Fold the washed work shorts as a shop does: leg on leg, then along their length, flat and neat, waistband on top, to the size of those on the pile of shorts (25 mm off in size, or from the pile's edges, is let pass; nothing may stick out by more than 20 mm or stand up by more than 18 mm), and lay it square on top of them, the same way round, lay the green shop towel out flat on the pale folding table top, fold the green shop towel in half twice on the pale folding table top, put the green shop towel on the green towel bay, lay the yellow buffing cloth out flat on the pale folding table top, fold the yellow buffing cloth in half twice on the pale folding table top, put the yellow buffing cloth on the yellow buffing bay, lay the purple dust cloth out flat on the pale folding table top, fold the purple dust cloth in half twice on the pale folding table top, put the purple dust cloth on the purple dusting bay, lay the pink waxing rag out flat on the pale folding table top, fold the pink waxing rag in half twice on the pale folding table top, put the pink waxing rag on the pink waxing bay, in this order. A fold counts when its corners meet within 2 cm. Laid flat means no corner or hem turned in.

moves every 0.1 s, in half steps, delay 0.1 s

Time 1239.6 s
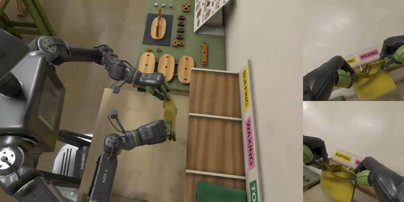C562 R511704331559568544575434503000t514539626i516555627m506545563r490543556l478542551e449685233 L511704358562568460426567498000t515463625i516448626m507455563r490457556l478458551e434731434

hold
hold
hold
hold
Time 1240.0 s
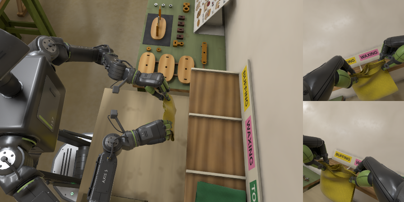C562 R511704331559568544575434503000t514539626i516555627m506545563r490543556l478542551e449685233 L511703358562568460426567498000t515463625i516448626m507455563r490457556l478458551e434731434

hold
hold
R501484508 L503486508
R506470515500502498500 L509472520500502498500
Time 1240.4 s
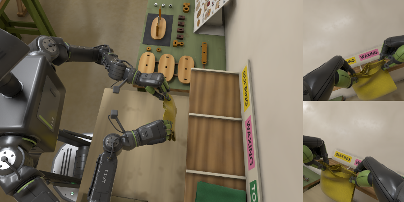C562 R511704331559568544575434503000t514539626i516555627m506545563r490543556l478542551e449685233 L511703358562568460426567498000t515463625i516448626m507455563r490457556l478458551e434731434

R513458524499504496500 L514460528
R518454531499506496500 L520452533501504496500
R521448537e532470543 L523446538501504496500
R523444538501506496500 L527446540501504496500
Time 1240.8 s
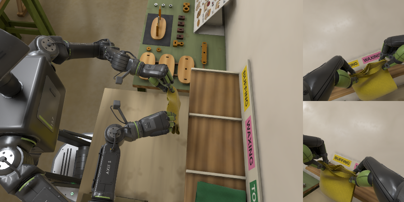C562 R516694337561567542573432501000t514539626i516555627m506545563r490543556l478542551e456680241 L516693365562567459427568500000t515463625i516448626m507455563r490457556l478458551e436723439

R525450536501506494500 L529452538499504496500
R527462536499506496500 L531460535499504496500
R530470533499506496500 L534470533501504496500
R532480531501506494500e520488541 L538478532501504496500
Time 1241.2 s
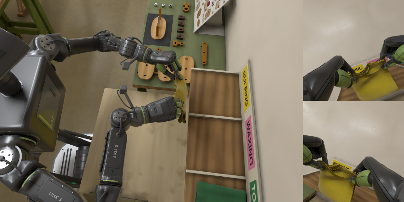C562 R521685344565565539571430499000t514539626i516555627m506545563r490543556l478542551e460677248 L522685372563565457429570502000t515463625i516448626m507455563r490457556l478458551e438717443

R540486530501504494500 L544484533501504494500
R544488531499504496500 L550486531499504494500
R550488529499504496500 L554488530499502494500
R553488526501504494500 L557488528499502494500
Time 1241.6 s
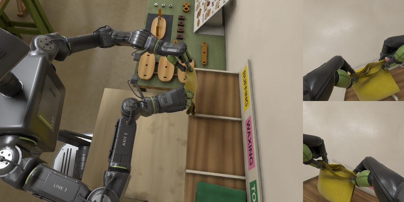C562 R533683352569563536569428496000t514539626i516555627m506545563r490543556l478542551e465675260 L534682380564562455432573504000t515463625i516448626m507455563r490457556l478458551e439712446

R553490524501504494500e514500544 L557490526501504494500
R553490524501504494500 L559494523501504496500
R554492518501504494500 L560496521499502496500
R553500512501504494500 L558500516499502496500
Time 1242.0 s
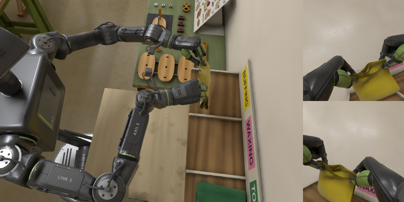C562 R545681357572561534566425494000t514539626i516555627m506545563r490543556l478542551e468675269 L548681386564560453434575506000t515463625i516448626m507455563r490457556l478458551e443706445

R550496505e505502533 L553496510501502494500
R546496503501502496500 L550496507501502496500e529472484
R544496500 L544498502
R544496500 L540492504500498498500
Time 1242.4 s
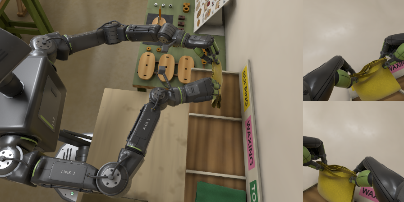C562 R555681359574559533564423493000t514539626i516555627m506545563r490543556l478542551e469675274 L559681388565559452436576507000t515463625i516448626m507455563r490457556l478458551e448702442

R545512498498500500500 L540510500
R543510496 L540508500
R541508496500502500500 L540512500
R541510496 L538510499
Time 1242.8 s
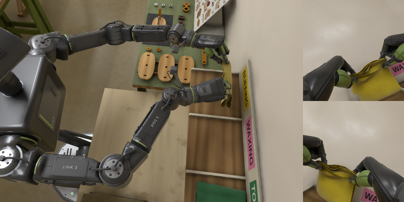C562 R565683359574559532564423494000t514539626i516555627m506545563r490543556l478542551e470676281 L568683388565559452436576507000t515463625i516448626m507455563r490457556l478458551e453697437

R539514495 L539510497502498498500
R539518493 L537512495
R537518493 L533514495
R531514494 L527512496
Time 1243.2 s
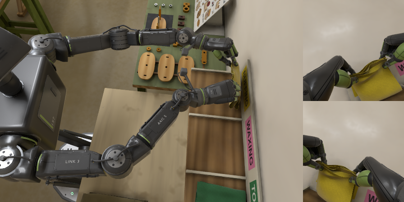C562 R576687359574559532564424493000t514539626i516555627m506545563r490543556l478542551e470679290 L578687388566559453436577507000t515463625i516448626m507455563r490457556l478458551e459695426

R521510493 L519510497
R513508492498502500500 L511508495
L503504494
hold
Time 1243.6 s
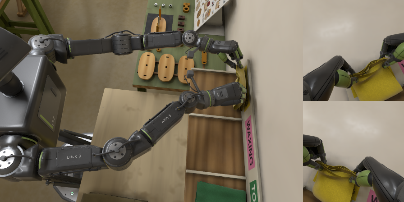C562 R580689359574560531564424493000t514539626i516555627m506545563r490543556l478542551e469680295 L582689388566559453436577507000t515463625i516448626m507455563r490457556l478458551e462695420

hold
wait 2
R496498497
hold
hold
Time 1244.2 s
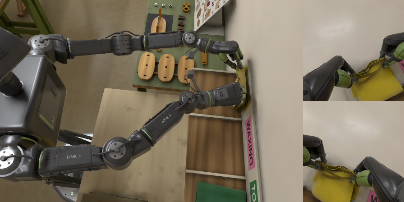C562 R580689359574559531564424493000t514539626i516555627m506545563r490543556l478542551e469680295 L583690388566559453436577507000t515463625i516448626m507455563r490457556l478458551e462694419

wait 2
R497500495 L494500497
R497506495 L494504497
R495512495 L494510497
R495514495 L494514497
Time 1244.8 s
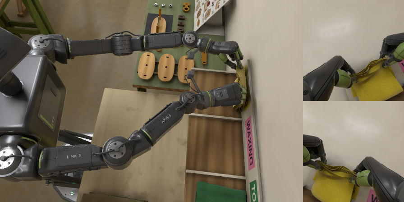C562 R580690359574560531564424493000t514539626i516555627m506545563r490543556l478542551e469681296 L583690388566559453436577507000t515463625i516448626m507455563r490457556l478458551e462695419

R495516493 L494516497
R495518493502498498500e501508504 L494514501
R490518497 L490514503
R482516497500500500500 L484516502
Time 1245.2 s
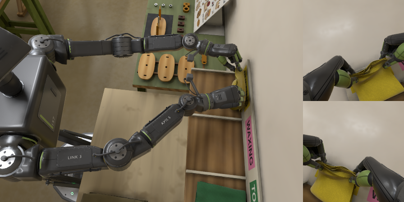C562 R580694359574559532564423493000t515539626i516555627m506545563r490543556l478542551e469683295 L583694388566559453436577507000t515463625i516448626m507455563r490457556l478458551e462697418

R476516499 L475514503502498500500
R474514498 L469514502
R472512498 L469512504500500500500
R470514496 L467512503e481514532
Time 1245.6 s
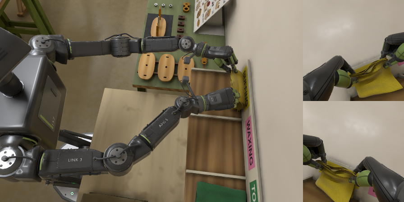C562 R575699359574559532564423493000t515539626i516555627m506545563r490543556l478542551e469686290 L579699388566559454436577507000t515463625i516448626m507455563r490457556l478458551e458703425

R466514497 L463512503
R464514497 L461514503
R464516497 L461514503
R466518497 L462514501
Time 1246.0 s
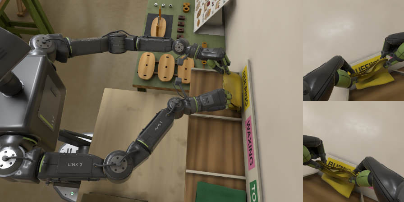C562 R569702360574559532564423493000t515539626i516555627m506545563r490543556l478542551e469688286 L573702389566559454436577507000t515463625i516448626m507455563r490457556l478458551e453705431

R466518499500500498500 L462514501
R464518499 L462514501500500498500
R466514499500500498500e498510488 L464512501
R468512499 L464512501500500498500
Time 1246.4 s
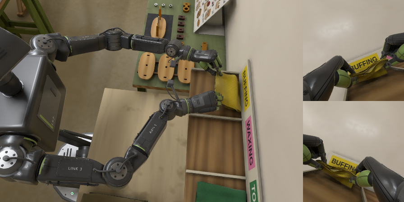C562 R562706361575558532563423493000t515539626i516555627m506545563r490543556l478542551e469692282 L566706390566559454437577507000t515463625i516448626m507455563r490457556l478458551e448708438

R470510498498500498500 L468510499500500498500
R474510496498500498500 L472506500
R479508495 L476504499500500498500
R482506495500502498500 L478504499
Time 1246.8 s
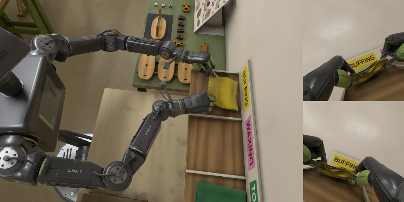C562 R556709361575557532562422494000t515539626i516555627m506545563r490543556l478542551e468694279 L559709390567558454438578507000t515463625i516448626m507455563r490457556l478458551e442714441

R488504496 L484502500500500498500
R492502497 L488500498
R494500497
hold
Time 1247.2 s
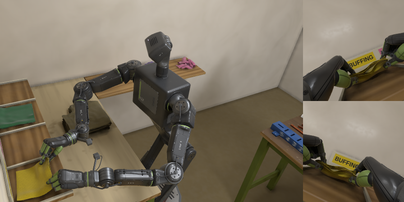C535 R403739460458557429447421469000t515539626i516555627m506545563r490543556l478542551e423724578 L418739435418557497553579531000t515463625i516448626m507455563r490457556l478458551e542745463

hold
hold
R497496503t501513496i502488496m500500501
R494494500t501503497i501497498m500499505r500500503l501499503
R493490499t500492498i499508499m500499509r500498508l501497505
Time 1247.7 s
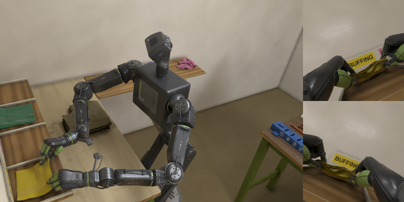C535 R403739460458557429447421469000t515539626i516555627m506545563r490543556l478542551e423724578 L418739435418557497553579531000t515463625i516448626m507455563r490457556l478458551e542745463

R493490499t500489499i499511499m500501507r500499506l500498504
R496490499t500488499i499512499m500500506r500499503
Rt500494500i499506500r500500502l500500502
R501494501
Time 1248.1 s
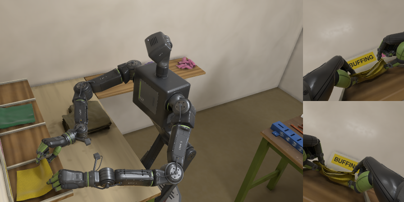C535 R401737459457557430447421469012t515528624i515566625m507544573r490541563l478539556e423723577 L418739435418557497553579531000t515463625i516448626m507455563r490457556l478458551e542745463

R501494501r500500502
R504494504i500499500l500500502
R507498507r500499501e499494499
R511500508r500499501
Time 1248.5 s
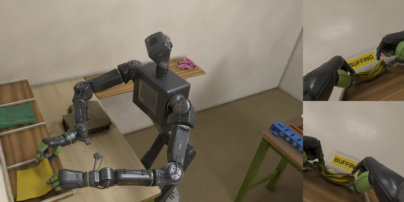C535 R402737459457557430447421469013t515527624i515566625m507544574r490541565l478539558e423723577 L418739435418557497553579531000t515463625i516448626m507455563r490457556l478458551e542745463

R511498508
R511496508
R510496507
R506498506
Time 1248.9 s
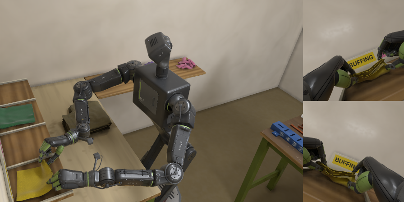C535 R404737460458557429447421469012t515527624i515566625m507544574r490540566l478539559e423722578 L418739435418557497553579531000t515463625i516448626m507455563r490457556l478458551e542745463

hold
hold
R501496504
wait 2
R501496504
R503496506
R506496506
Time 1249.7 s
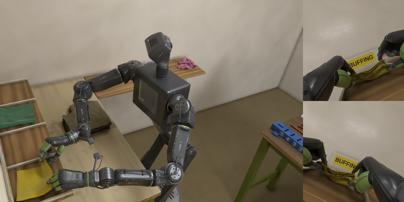C535 R405737461457557430447421469012t515527624i515566625m507544574r490540566l478539559e422723578 L418739435418557497553579531000t515463625i516448626m507455563r490457556l478458551e542745463

R506498506
R506500506
R506498506
R506498506
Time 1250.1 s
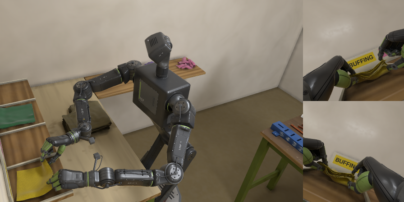C535 R406737461457557430447421469012t515527624i515566625m507544574r490540566l478539559e422723578 L418739435418557497553579531000t515463625i516448626m507455563r490457556l478458551e542745463

R506498506
R506498506
R506498506
hold
